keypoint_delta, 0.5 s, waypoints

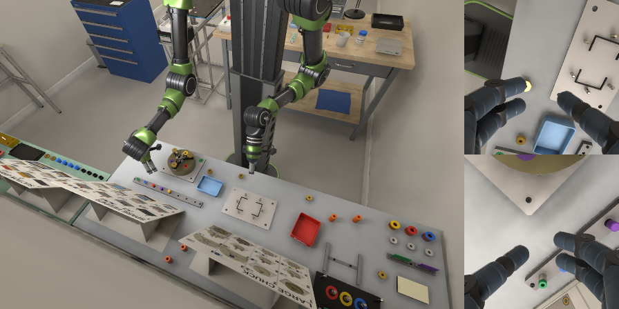R -423 871 562, 0 100 0, 47 0 -88, 24, tips 0 -21 146, 12 20 146, -12 21 146. L 54 794 500, 1 100 1, -18 1 -98, 30, tips 0 24 145, 12 -23 146, -12 -22 147. Base. Camera 1808, -4 81 58, 100 4 0

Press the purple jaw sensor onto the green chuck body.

R540529423498500503502499495t500500500i500500500m500500500 L500500500500501496502501505t500500500i500500500m500500500 B500500500
